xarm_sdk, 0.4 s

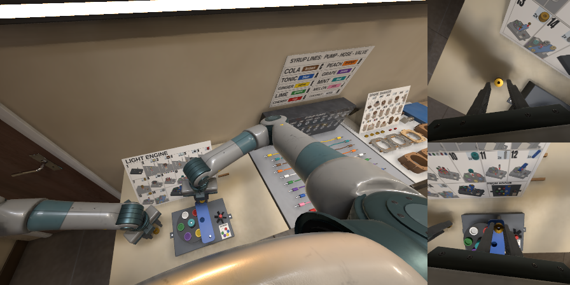R 354 -33 152, 0 0 -100, -18 -98 0, 27. L 320 209 38, 0 0 -100, 63 -78 0, 46. Base. Camera 130 -21 812, 62 -18 -76, -28 -96 0
right.set_servo_cartesian([353.9, -32.6, 152.1, -179.8, 0.1, -10.4])
right.set_gripper_position(177)
left.set_servo_cartesian([319.5, 209.1, 38.1, -179.7, 0.1, 39.2])
left.set_gripper_position(305)
base.move(0.0, 0.0, 0.0)

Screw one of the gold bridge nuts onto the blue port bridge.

right.set_servo_cartesian([353.5, -33.2, 138.4, -179.8, 0.1, -10.4])
right.set_gripper_position(111)
left.set_servo_cartesian([319.6, 209.1, 38.2, -179.8, 0.2, 39.2])
base.move(0.0, 0.1, 0.0)
